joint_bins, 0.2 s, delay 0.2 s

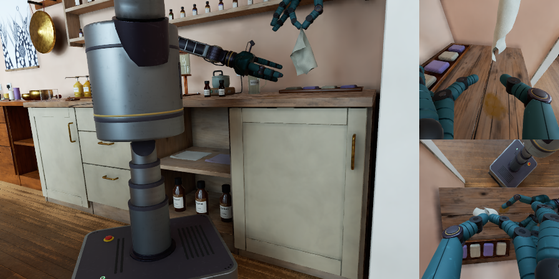R joints -17 71 21 33 -36 105 -104, 777 70 1235, -26 -13 -96, -70 71 10, 0, tips 0 -16 233, 37 124 232, 0 10 234, -37 139 227. L joints 81 78 57 126 -13 -16 -7, 702 179 1010, 77 -53 -36, -57 -82 0, 59, tips 0 45 232, 37 -164 206, 0 -43 235, -37 -164 207. Torso joints 242. Camera -14 -1203 992, 24 95 -20, 97 -25 -5

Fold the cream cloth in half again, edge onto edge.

128 128 128 127 128 128 128 1 128 128 128 128 128 128 128 128 128 128 128 128 124 128 128 127 129 126 129 76 128 128 128 128 128 128 128 128 128 128 128 128 128
